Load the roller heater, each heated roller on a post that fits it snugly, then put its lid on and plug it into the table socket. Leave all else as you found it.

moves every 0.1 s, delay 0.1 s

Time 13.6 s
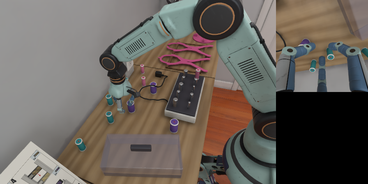C543 R469644384501600500407501462036t500474646i523513646m478513647e541540359

R455507471500498501500
R456508470
R456509469499499501500
R456510470499499501500
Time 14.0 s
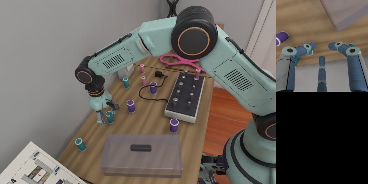C543 R449647372501600500408501460036t500474646i523513646m478513647e528551356

R457510471500499501500
R459510473
R464509477
R471509481
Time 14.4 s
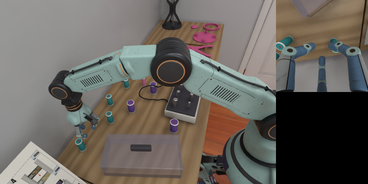C543 R430651360501600500409501459036t500474646i523513646m478513647e514569351

R479510486
R487507492
R494503497
hold
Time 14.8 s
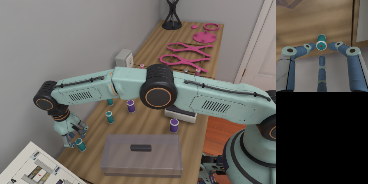C543 R420655354500600500409500459036t500474646i523513646m478513647e507585347

hold
hold
R502510502t500496500i503502500m496502500
R503519503
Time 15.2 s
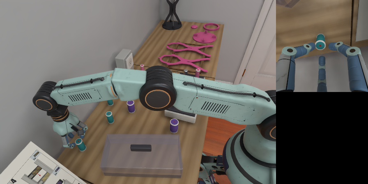C543 R420655354500600500409500459036t500474646i523513646m478513647e506586347

R502520502
R501517501
R501511501
hold
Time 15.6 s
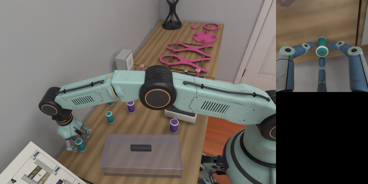C543 R421663355500600500409500459044t500470646i525515646m474515647e506586348

hold
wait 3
Rt500511500i490494500m511494500
hold
Rt500506500i496497500m505497499
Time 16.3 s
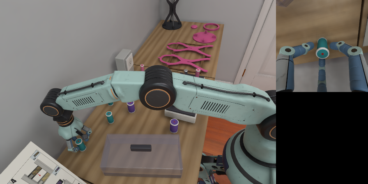C543 R421664355500600500409500459041t500472647i524514646m475514647e506586348

Rt500504498i494496497m507496496
Rt500510495i487493493m513492492
Rt500516492i480489489m519488489
hold
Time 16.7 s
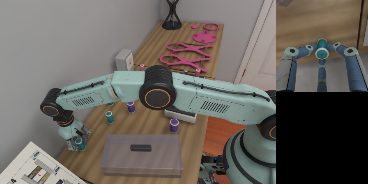C543 R421664355500600500409500459026t500479646i518510646m482510646e506586348

Ri482490490
hold
hold
R502487501
R506473502
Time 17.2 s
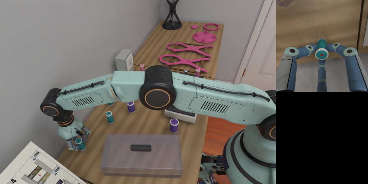C543 R421664355500600500409500459024t500480645i517510645m482510645e506586348

R516465505500499500500
R526464507500498500500
R535466509500496500500
R541470509500494499500
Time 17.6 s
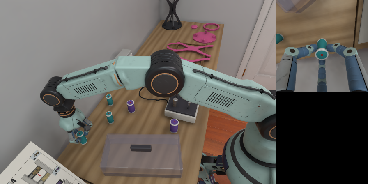C543 R427650356499600500409499458024t500480645i517510645m482510645e513571349

R545475510500493499500
R547480511500493499500
R549484513500494499500
R550485514500494499500
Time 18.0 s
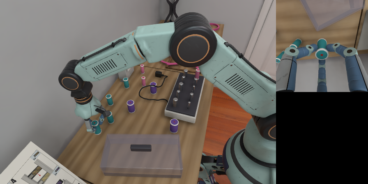C543 R447639360499600500414499449024t500480645i517510645m482510645e529549351

R551486513500493499500
R551488512500493499500
R550489512500493499500
R549490512500493499500
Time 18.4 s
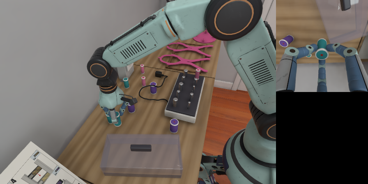C543 R469634364499600500419499441024t500480645i517510645m482510645e547535351

R550491513500494498500
R552491513500494498500
R552493514500493499500
R551495514500493499500
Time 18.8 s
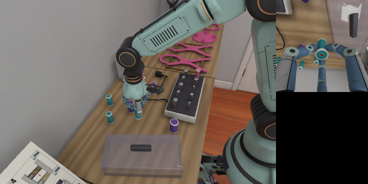C543 R491630369499600499425499434024t500480645i517510645m482510645e566526349

R545496512501496499500
R540498510501498499500
R532502508
R522506506i484489490m517488491
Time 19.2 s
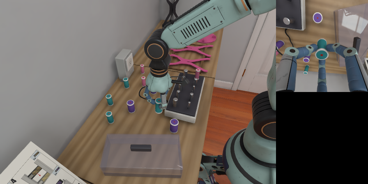C543 R511628373499600500430499429024t500480645i517510645m482510645e581522344

R511505504
hold
hold
hold
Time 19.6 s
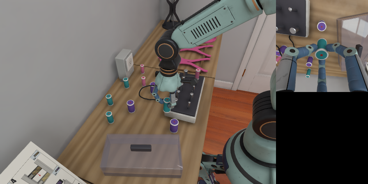C543 R518630374500600500430500429024t500479646i517509645m482510646e585521343

B499499500
B499494500
B499488500
Rt500515493i484491491 B499482499
B498476499
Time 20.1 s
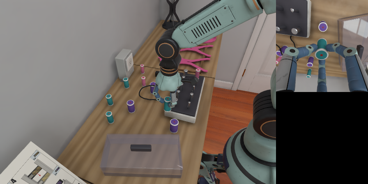C543 R519630376500600500430500429024t500479646i517509645m482510646e586521345

B498471499
B497469499
B497467499
B497465499
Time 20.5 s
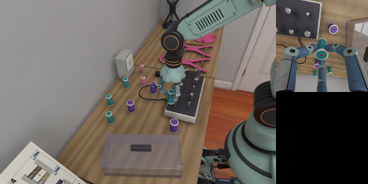C543 R524630387500600500430500429024t500479646i517509645m482510646e591521355

B498465499
B498467499
B497469499
B497473499
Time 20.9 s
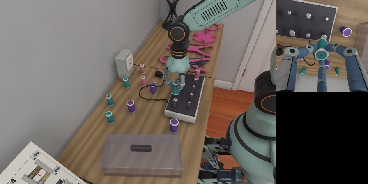C543 R531630401500600500430500429024t500479646i517510645m482510646e598521369

B498477499
B499483499
B499488500
hold
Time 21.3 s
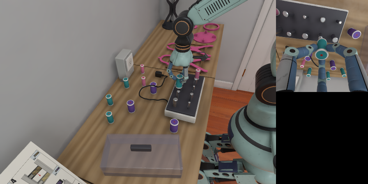C543 R536630410500600500429500429024t500479646i517510645m482510646e603521378

hold
hold
hold
hold
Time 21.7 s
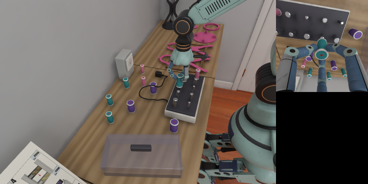C543 R537630411500600500429500429024t500479646i517510645m482510646e603521379

hold
hold
R499507500
R499513499m517487491
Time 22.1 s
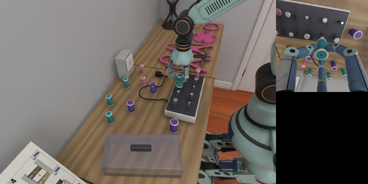C543 R537630411500600500429500429024t500479646i517510645m482510646e603521379

R499515500
R499513500
R500508500
R500503500
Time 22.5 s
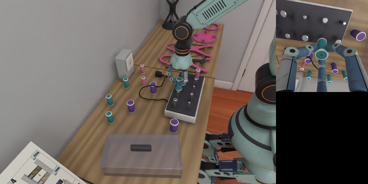C543 R536636411500600500429500429024t500479646i516510645m482510646e600522381

hold
Ri485490492m517487490
R500500500
R500503500
R500506501
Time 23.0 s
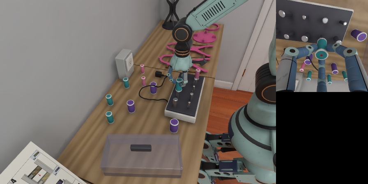C543 R537636411500600500429500429024t500479646i516510645m482510646e599522381

R500509501
R500511500
R500516499
R500520498
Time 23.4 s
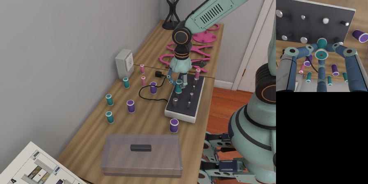C543 R536640411500600500429500429024t500479646i516510645m482509646e597522382

R501521498
R501517499
R501512500
R501506500
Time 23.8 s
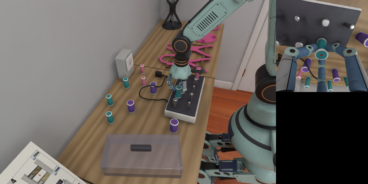C543 R537649411500600500429500429024t500479646i516510645m481509646e592524385

R501502500
Rt499516492i486489492m518488489
hold
hold
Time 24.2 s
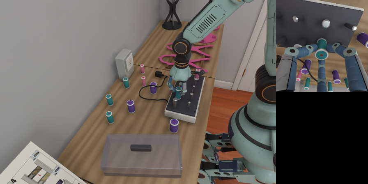C543 R537650411500600500429500429024t500479646i516509645m482509646e591524385

Rt500508497i493495497m509493496
Rt500499500i499500500m500499500
Rt500498500i502501500m498501500
Rt500496500i503502500m497502500
Rt500493500i507504500m494504500
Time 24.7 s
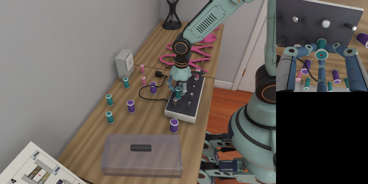C543 R537650411500600500429500429028t500477646i518510646m480511647e591524385

Ri507504501m494504500
Rt500496501m496503500
hold
R499494500
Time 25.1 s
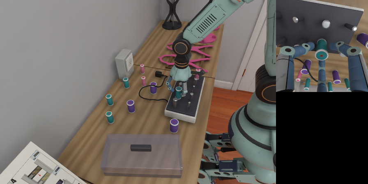C543 R537650411500600500429500429042t500471646i524514646m474515647e591524385

R499482499
R498475490500501500500
R495477475500502500500i501500500
R492488463500503500500
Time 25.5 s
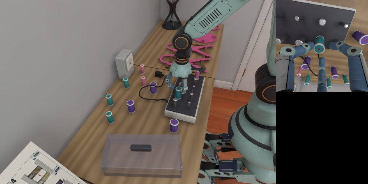C543 R536642408500600500429500430043t500471647i525515647m474515647e595523383

R490502456500504500500
R489513453499504500500
R489519453499503500500
R490520457499503500500
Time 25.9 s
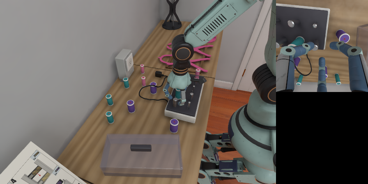C543 R531644389500600501425501434043t500471647i526515647m474515647e596523382

R492520462499503500500
R493519471499502500500
R495518480
R498513489
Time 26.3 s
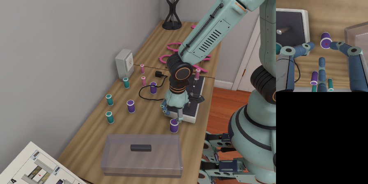C543 R527652374501600501423501436043t500471647i526515647m474515647e586525381

R499506496
hold
hold
R501510500t500496500i503502500m497502500
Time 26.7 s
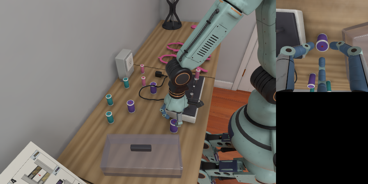C543 R526655373500600501423501436043t500471647i526515647m474515647e582526381

R501520500499500500500
R500522500i503502500
R500517499
R500509499
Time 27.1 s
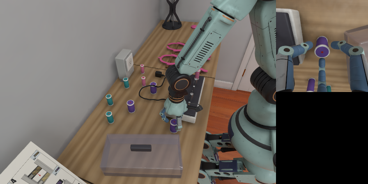C543 R526662372500600500423500436050t500467647i529516647m471517647e577528381

hold
hold
Rt500506500i495497500m505497500
Rt500503499i498499499m502499499
Rt500507498i491495497m509495497
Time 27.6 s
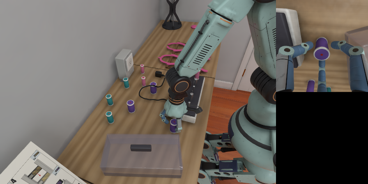C543 R526664372500600500423500436046t500470647i527516647m473516647e575529380

Rt500505500i496498500m504498500
Rt500503501i493496501m507496501
Rt500502501i499499502m501499502
Rt500501500i500500501m499500500
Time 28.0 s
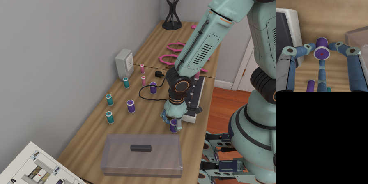C543 R526663372500600500423500436035t500474647i522513647m478513647e575529380

Rt500507497i493496496m507496496
Rt500513495i485491492m515491492
Rt500516493i480489489m520489490
hold
R500498500
